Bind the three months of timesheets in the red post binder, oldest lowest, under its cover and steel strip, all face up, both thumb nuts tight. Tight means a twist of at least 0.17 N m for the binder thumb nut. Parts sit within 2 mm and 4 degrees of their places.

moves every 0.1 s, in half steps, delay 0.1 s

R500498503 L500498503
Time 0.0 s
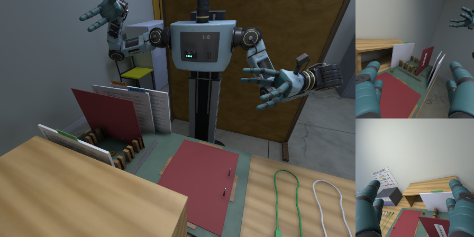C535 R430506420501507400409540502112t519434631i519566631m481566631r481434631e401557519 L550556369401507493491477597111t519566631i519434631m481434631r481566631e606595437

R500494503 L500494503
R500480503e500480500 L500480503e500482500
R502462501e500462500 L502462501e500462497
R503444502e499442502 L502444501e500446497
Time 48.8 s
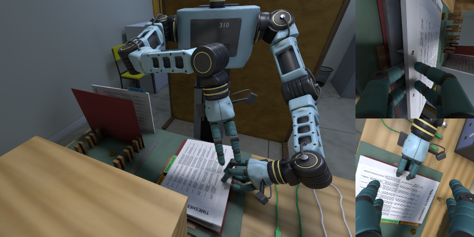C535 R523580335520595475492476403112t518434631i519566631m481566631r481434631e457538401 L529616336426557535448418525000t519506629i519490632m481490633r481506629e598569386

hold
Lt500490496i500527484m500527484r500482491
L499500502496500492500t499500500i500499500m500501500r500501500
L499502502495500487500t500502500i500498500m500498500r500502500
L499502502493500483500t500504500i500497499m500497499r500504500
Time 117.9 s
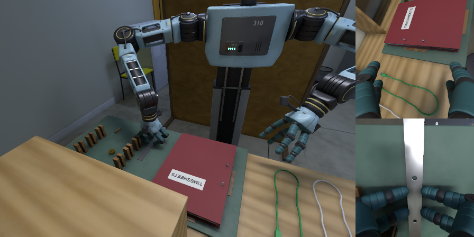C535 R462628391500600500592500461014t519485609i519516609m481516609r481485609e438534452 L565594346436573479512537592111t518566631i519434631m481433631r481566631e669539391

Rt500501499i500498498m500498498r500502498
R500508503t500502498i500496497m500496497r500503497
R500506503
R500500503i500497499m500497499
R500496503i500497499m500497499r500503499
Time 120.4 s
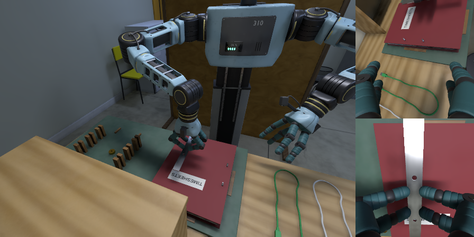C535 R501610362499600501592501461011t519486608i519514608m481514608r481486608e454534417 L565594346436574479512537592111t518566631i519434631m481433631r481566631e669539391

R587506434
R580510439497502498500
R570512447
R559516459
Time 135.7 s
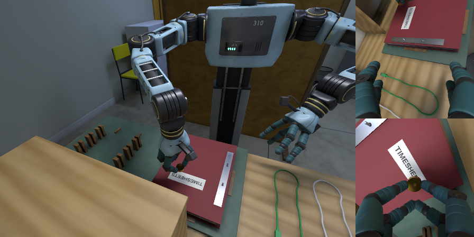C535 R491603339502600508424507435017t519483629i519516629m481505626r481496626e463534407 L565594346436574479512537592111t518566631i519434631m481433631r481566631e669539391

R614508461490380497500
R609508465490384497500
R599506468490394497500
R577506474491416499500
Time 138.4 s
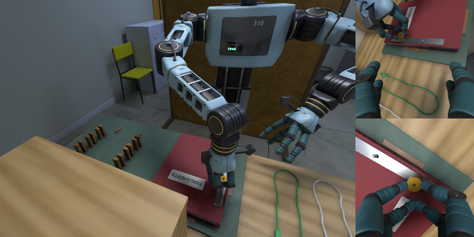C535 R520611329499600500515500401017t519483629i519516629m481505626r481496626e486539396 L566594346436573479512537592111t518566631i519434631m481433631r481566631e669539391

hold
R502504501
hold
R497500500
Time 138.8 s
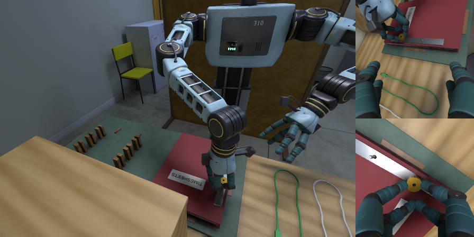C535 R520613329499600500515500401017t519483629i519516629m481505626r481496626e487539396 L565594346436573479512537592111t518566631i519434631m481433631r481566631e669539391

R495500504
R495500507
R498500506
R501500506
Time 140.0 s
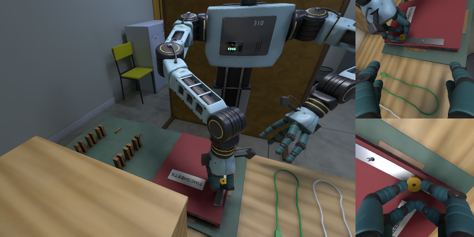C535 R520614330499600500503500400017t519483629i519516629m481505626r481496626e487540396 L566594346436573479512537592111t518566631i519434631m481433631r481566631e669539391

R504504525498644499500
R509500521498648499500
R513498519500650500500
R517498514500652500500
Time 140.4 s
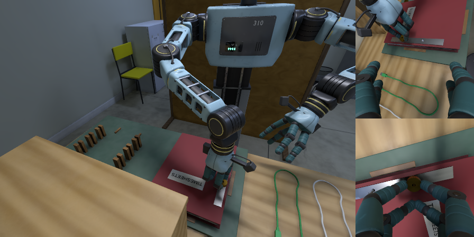C535 R521615333500600500432500427017t518482629i519515629m481505626r481496626e484541397 L565594346436573479512537592111t518566631i519434631m481433631r481566631e669539391

R519500511500652500500
R520500507498652499500
R519500501498652499500
R518500496500652500500
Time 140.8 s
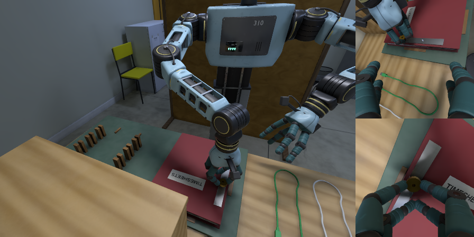C535 R524615335500600500400500502017t518482630i519515629m481505626r481496626e484541398 L566594346436573479512537592111t518566631i519434631m481433631r481566631e669539391

R517498493500652500500
R514498488500652500500
R510500485499652502500
R506500482499652502500
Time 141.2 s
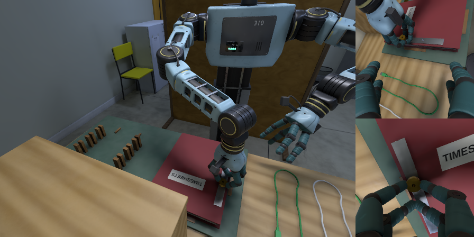C535 R528615333500600500435500576017t518482630i519515629m481505626r481496626e487543397 L566594346436573479512537592111t518566631i519434631m481433631r481566631e669539391

R501498481499652502500i500463475m500475483
R497498480500652500500
R492500480500652500500
R488500482499652502500
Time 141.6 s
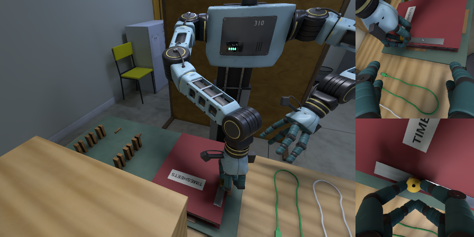C535 R529615330500600500513500599017t518482630i519515629m481505626r481496626e492543396 L566594346436573479512537592111t518566631i519434631m481433631r481566631e669539391

R484500484499652502500r500524483
R479500488499652502500
R477498491500652500500
R474498496500652500500
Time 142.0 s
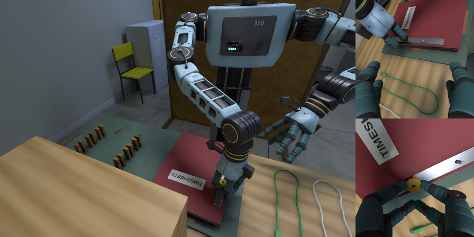C535 R527615326500600500583500556017t518482630i519515629m481505626r481496626e496544395 L566594346436573479512537592111t518566631i519434631m481433631r481566631e669539391

R473498500500652500500
R472500505500652500500
R474500509500644500500
R480498510500604500500t501524489m500476484r500523484
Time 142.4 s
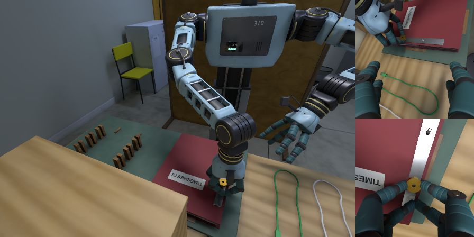C535 R524615325500600500597500475017t518482630i519516629m481505626r481496626e495544395 L566594346436573479512537592111t518566631i519434631m481433631r481566631e669539391

R489498509500552500500t500519492i500471483m500481488r500518488
R498498503500476500500t500507498i500489496m500493497r500506497
R507498500500412500500t500499500i500501500m500501500r500499500
R514496500500368500500t500497500i500503500m500503500r500497500
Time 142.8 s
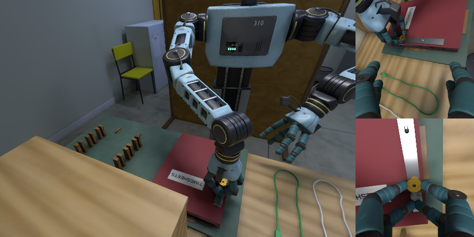C535 R522615326500600500589500454019t518482630i519517630m481506626r481495626e493544396 L566594346436573479512537592111t518566631i519434631m481433631r481566631e669539391

R520498502499348502500t500497500
R521498508499340502500
R521498512500338500500t500501500
R517498517500340500500
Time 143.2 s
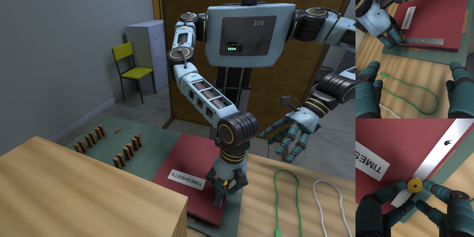C535 R526615326500600500594500534025t518479630i519520630m481509626r481492626e496544395 L566594346436573479512537592111t518566631i519434631m481433631r481566631e669539391

R515498520500340500500i500498499
R510498524500340500500
R507498527500340500500
R502498528500340500500i500499500
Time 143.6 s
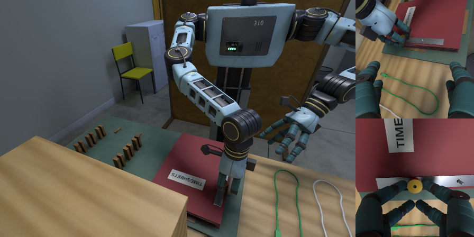C535 R528614329500600500533500595023t518480630i519520629m481509626r481492626e494543395 L566594346436573479512537592111t518566631i519434631m481433631r481566631e669539391

R496500529502340501500i500499500
R490500527502340501500
R487498525502340501500
R480498520501342498500
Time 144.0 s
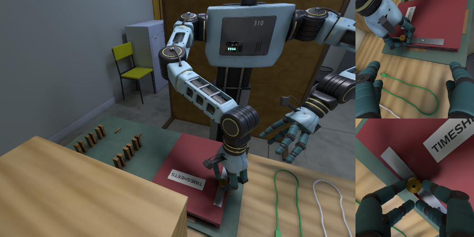C535 R528615332499600500447500585023t518480630i519519629m481509626r481492626e489542396 L565594346436573479512537592111t518566631i519434631m481433631r481566631e669539391

R478498516501342498500t499502499
R475498511501342498500
R474498506500340500500
R473500500500340500500t500502500
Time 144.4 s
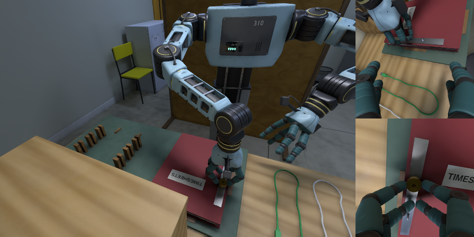C535 R525614335500600500401500513023t518480629i519519629m481509626r481492626e484541397 L566594346436573479512537592111t518566631i519434631m481433631r481566631e669539391

R474500496500340500500
R475498490500340500500
R479498485500340500500
R487498481500340500500t500502499
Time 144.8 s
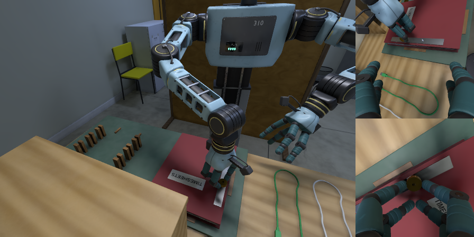C535 R521614333500600500428500431022t518480630i519519629m481509626r481492626e483541398 L566594346436573479512537592111t518566631i519434631m481433631r481566631e669539391

R490498480500348500500
R495498487500390500500
R497498493499444502500t501498502i500503502m500509505r500490505
R501500506499520502500t501508498i500486496m500494499r500505499
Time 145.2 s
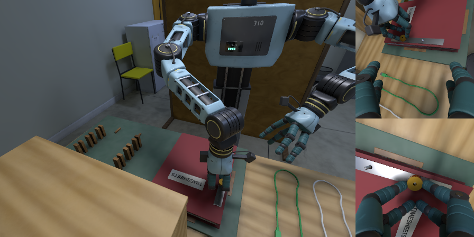C535 R519614330500600500495500400022t518481629i519520630m481509626r481492626e485540397 L565594346436573479512537592111t518566631i519434631m481433631r481566631e669539391

R503500517500584500500t501518493i500471487m500478489r500521490
R505500523500624500500t500517493i500474488m500478489r500522489
R510498524500642500500i500475488m500483491
R515498520500648500500t500518492i500473486m500481489r500518489
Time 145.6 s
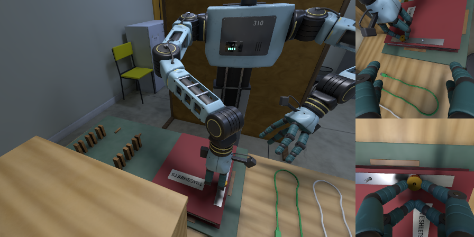C535 R520615332500600500455500411018t518483629i519517630m481506627r481495626e484540397 L565594346436573479512537592111t518566631i519434631m481433631r481566631e669539391

R520498517498650499500t500519491i500471484m500479487r500521487
R522498511498652499500t500521490i500469482m500477485r500523485
R523498506498652499500i500468482m500477484
R522498501500652500500i500469482
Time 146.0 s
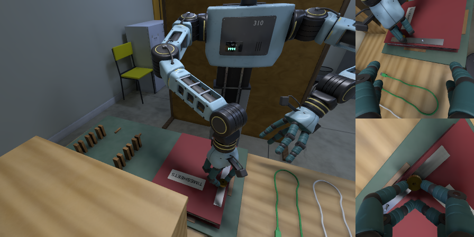C535 R523615335500600500404500474017t518483629i519516630m481505627r481495626e483541398 L565594346436573479512537592111t518566631i519434631m481433631r481566631e669539391

R521498495500652500500m500477485r500522486
R520498490500652500500
R516498484499652502500t501520491i500470483m500478486
R511498481497652500500
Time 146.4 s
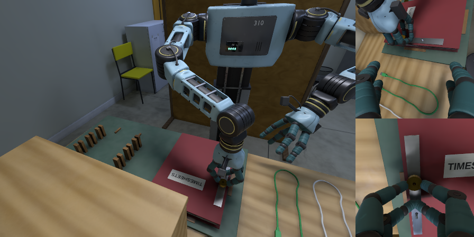C535 R527615334500600501416500554017t518483629i519516630m481505627r481495626e486542397 L566594346436573479512537592111t518566631i519434631m481433631r481566631e669539391

R507498480497652500500
R501498478497652500500i500471484m500479486r500521487
R495498477500652500500
R489498477500652500500
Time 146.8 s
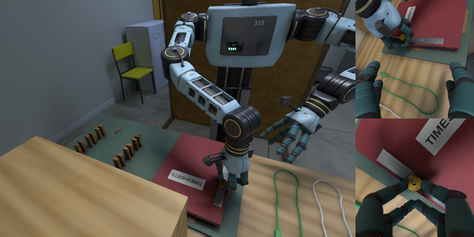C535 R530615331500600500484500599017t518483629i519516630m481505627r481495626e491543396 L566594346436573479512537592111t518566631i519434631m481433631r481566631e669539391

R485498480499652502500
R480498483499652502500
R476498485499652502500
R471498492499652502500
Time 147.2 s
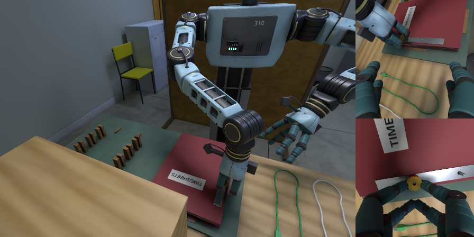C535 R529615327500600500563500578017t518483629i519516630m481505627r481495627e495543395 L566594346436573479512537592111t518566631i519434631m481433631r481566631e669539391

R471498496500652500500t501519492m500479487r500520487
R469498502500652500500
R468498507500652500500
R469498512500652500500
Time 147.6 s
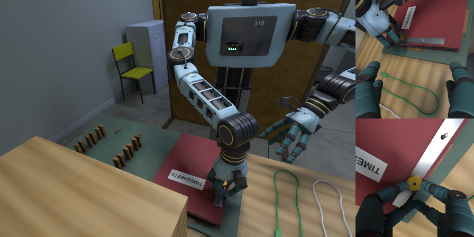C535 R525615325500600500600500504017t518483629i519516630m481505627r481495627e496543395 L566594346436573479512537592111t518566631i519434631m481433631r481566631e669539391

R473498517500644500500
R481498516500604500500t500517493i499472485m500481488r500519488
R488498513502560501500t500516493i499472485r500518489
R496498509i499473486m500482489
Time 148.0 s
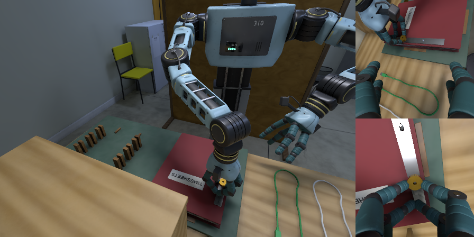C535 R521615326500600499578500437017t518484629i519517630m481505627r481495627e492544396 L565594346436573479512537592111t518566631i519434631m481433631r481566631e669539391

Ri499473486
Rt500515494r500517490
hold
hold
R506498502500452500500t500508497i500486494m500491495r500509495
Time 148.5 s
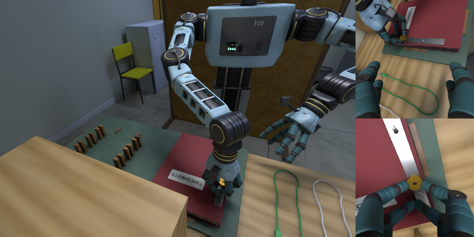C535 R521615326499600500573500432017t518484629i519517630m481505627r481495627e492544396 L565594346436573479512537592111t518566631i519434631m481433631r481566631e669539391

R513498499500404500500t501500500i500501500m500501500r500501500
R520498500500368500500t500498500i500502500m500502500r500498500
R523498502500354500500t500496500i500503500m500503500r500496500
R524498505500348500500m500502500
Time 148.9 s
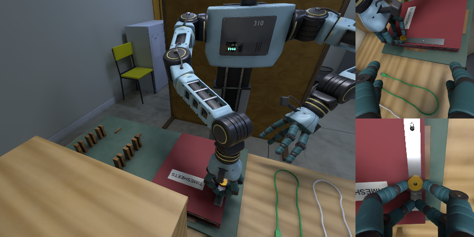C535 R523615326500600500594500465021t518482629i519520630m481508627r481494627e494544396 L565594346436573479512537592111t518566631i519434631m481433631r481566631e669539391

R523498506500348500500
R521498512500348500500t500501500
R518498516500350500500t500500501m500509502r500491502
R515498520500350500500t500499501i500500501m500511503r500489503
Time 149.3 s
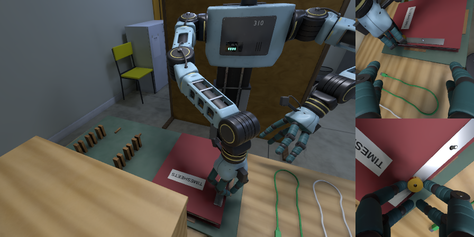C535 R527615326500600500589500546025t518480629i519521630m481509627r481491627e496543395 L566594346436573479512537592111t518566631i519434631m481433631r481566631e669539391

R510498524502350501500t500498501i500501501m500511503r500489503
R506498526500348500500t500498501
R503498527500348500500m500504501r500496502
R496500526500350500500
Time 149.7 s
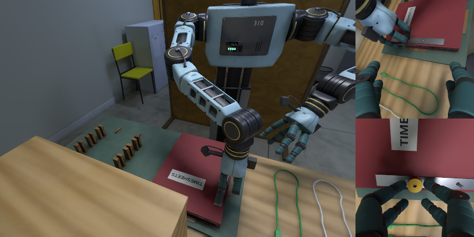C535 R529615329500600500525500597027t518479630i519522631m481520630r481480630e493543395 L566594346436573479512537592111t518566631i519434631m481433631r481566631e669539391

R491500526500350500500r500498501
R486498522502350501500
R483498520502348501500
R480498518502348501500m500501500
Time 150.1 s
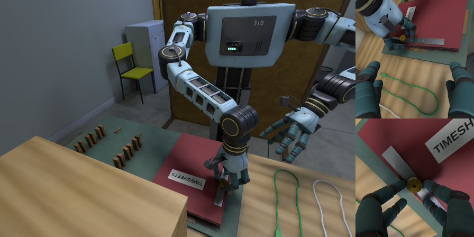C535 R528615333499600499444500583028t518478631i519522631m481522631r481478631e488542396 L566594346436573479512537592111t518566631i519434631m481433631r481566631e669539391

R478500514501350498500
R476500510501350498500
R475500504501350498500
R474498499500348500500
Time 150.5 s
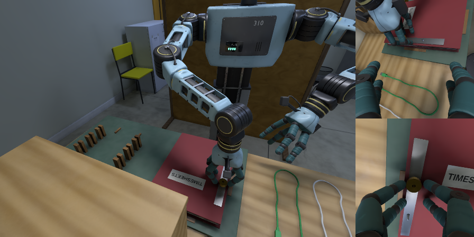C535 R525615335500600500401500514028t518478631i519522631m481523631r481477631e484541397 L566594346436573479512537592111t518566631i519434631m481433631r481566631e669539391

R477498494500348500500
R479498488500350500500
R483498486500350500500
R488498482500350500500
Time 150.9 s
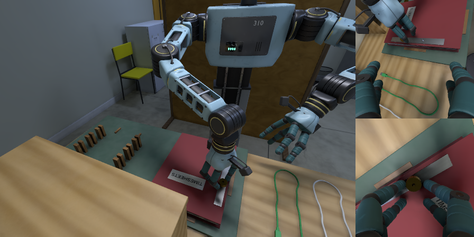C535 R521615334500600500424500435028t518478631i519522631m481523631r481477631e483540398 L565594346436573479512537592111t518566631i519434631m481433631r481566631e669539391

R491498481500356500500
R495498487500394500500
R496498495500448500500t500505500i500495500m500496500r500505500
R500500507499522502500
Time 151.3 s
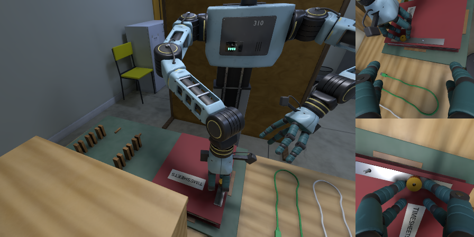C535 R520615330500600500491500400028t518478631i519522631m481523631r481477631e485540397 L565594346436573479512537592111t518566631i519434631m481433631r481566631e669539391

R503500517499584502500t500505500i500495500m500496500r500505500
R506500522500624500500t500499500i500497500m500496500r500503500
R508498523500642500500t501511496i500484494m500485495r500516494
R515498520498648499500t501521490i500469484m500471485r500529484
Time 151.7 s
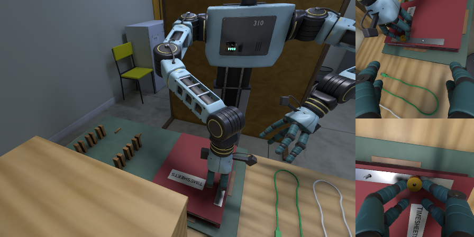C535 R520615332499600500464500407022t518481631i519519631m481519631r481482631e484540397 L565594346436573479512537592111t518566631i519434631m481433631r481566631e669539391

R517498517498650499500t501526487i500464478m500468480r500533479
R521498512498652499500t500523489i500469482m500481488r500519488
R523498506500652500500t500520491i500472484m500485491r500515491
R523496499500652500500t500519492i500473486m500486492r500514492
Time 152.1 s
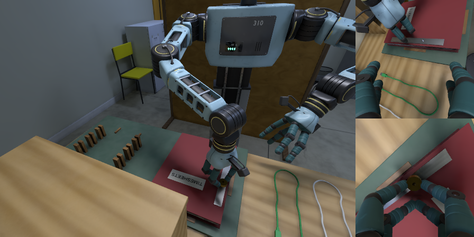C535 R522615335500600500407500463017t519483630i519516630m481506626r481496626e483541398 L565594346436573479512537592111t518566631i519434631m481433631r481566631e669539391

R523496495500652500500i500474486
R521498491498652499500t500518492i500474487m500487493r500513493
R517498487497652500500m500488493
R513498482497652500500t501517493i500475487r500512493
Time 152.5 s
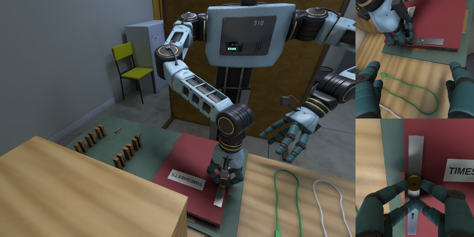C535 R527615335500600501411500545018t518482630i519516630m481506626r481495626e486542397 L566594346436573479512537592111t518566631i519434631m481433631r481566631e669539391

R510498480499652502500
R504498478500652500500m500488494
R496498478499652502500
R491496479499652502500
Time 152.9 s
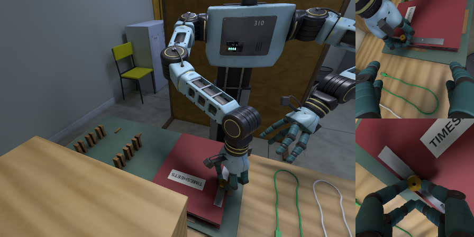C535 R530615331500600500474500597018t518482630i519516630m481506626r481495626e491543396 L566594346436573479512537592111t518566631i519434631m481433631r481566631e669539391

R487498481499652502500
R481498482497652500500
R478498486499652502500
R474498491499652502500
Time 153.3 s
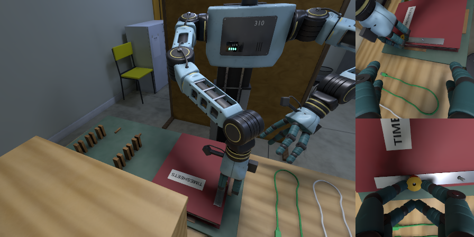C535 R529615327500600500555500584018t519482630i519516630m481506626r481495626e496543395 L566594346436573479512537592111t518566631i519434631m481433631r481566631e669539391

R471498496500652500500
R472498502500652500500
R470498508500652500500
R472498512500652500500
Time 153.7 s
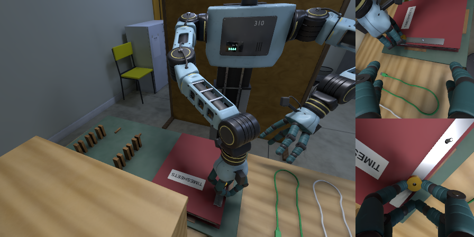C535 R525615325500600500599500514018t519483630i519517630m481506626r481495626e496543395 L566594346436573479512537592111t518566631i519434631m481433631r481566631e669539391

R475498514500636500500t500512496i500481492m500491496r500509496
R489498512500558500500t500504499i500493498m500497499r500503499
R504498505500468500500t500498500i500501500m500501500r500499500
R516498502502398501500t500496500i500502500m500503500r500497500
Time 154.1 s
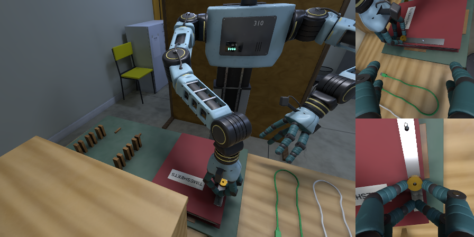C535 R522615326500600500584500446019t518483630i519518631m481507627r481495626e493544396 L565594346436573479512537592111t518566631i519434631m481433631r481566631e669539391

R522498501502364501500t500495500i500502500m500504500r500496500
R522498504500352500500t500497500
R521498508500348500500t500501500
R519498511500348500500t500501500
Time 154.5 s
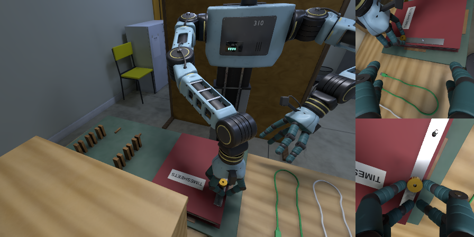C535 R525615326500600500600500506026t518478630i519521631m481510627r481491627e496543395 L566594346436573479512537592111t518566631i519434631m481433631r481566631e669539391

R517498517500348500500i500501500m500506502r500493502
R515498520500350500500t500499501m500508503r500491503
R511498525500350500500
R506498526500350500500t500499501i500501500m500506502r500493502
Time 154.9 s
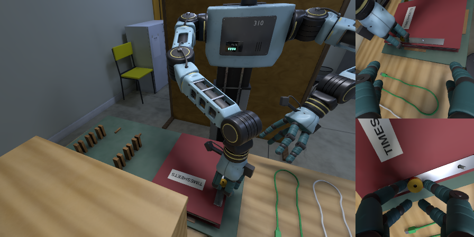C535 R528615327500600500562500579026t518479630i519522631m481515628r481486628e495543395 L566594346436573479512537592111t518566631i519434631m481433631r481566631e669539391

R503498527500348500500t500499500m500505501r500495502
R496498526500348500500m500504501r500496501
R493498524500348500500r500497501
R486498522502350501500
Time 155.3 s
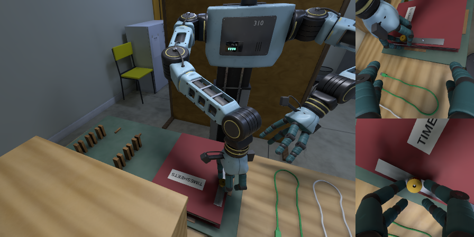C535 R529615331500600500483500598028t518478631i519522631m481521630r481479631e491543396 L566594346436573479512537592111t518566631i519434631m481433631r481566631e669539391

R482498522502350501500
R480498518503350500500
R478500514501350498500
R477500508501350498500
